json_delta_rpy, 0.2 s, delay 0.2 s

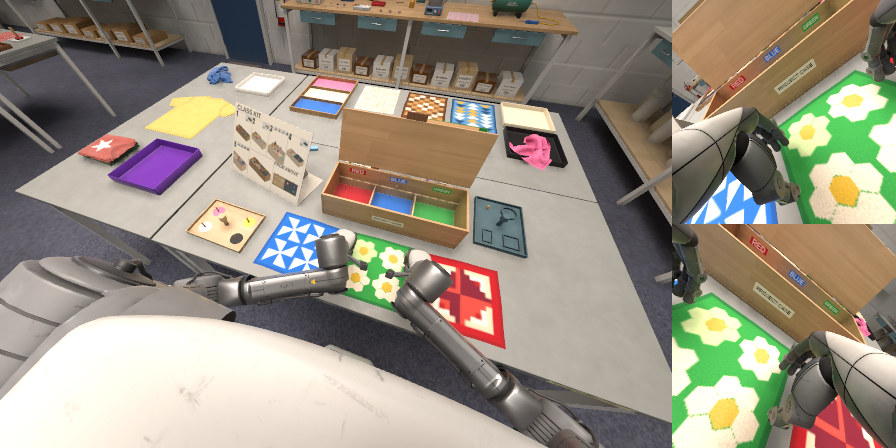R 484 -92 46, 0 -1 -100, 100 3 -1, 58, tips 13 14 134, 25 88 136, 6 88 135, -11 88 131. L 479 114 47, 0 0 -100, -100 -2 0, 58, tips 13 -14 134, 25 -88 136, 6 -88 135, -11 -88 131. Base. Head 20 54. Camera 122 25 743, 54 20 -82, 34 -94 0

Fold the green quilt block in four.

{"right": {"position": {"x": -0.3, "y": -0.1, "z": -0.8}, "grip": 0.53, "thumb": {"thumb_x": -0.1, "thumb_y": -2.8, "thumb_z": -0.2}, "index": {"index_x": 0.0, "index_y": 2.4, "index_z": 0.0}}, "left": {"position": {"x": 0.1, "y": 0.2, "z": -1.0}, "rotation": {"roll": -0.1, "pitch": 0.3, "yaw": -0.2}, "grip": 0.52, "thumb": {"thumb_x": -0.1, "thumb_y": 2.8, "thumb_z": -0.2}, "index": {"index_x": 0.0, "index_y": -1.5, "index_z": 0.0}}}
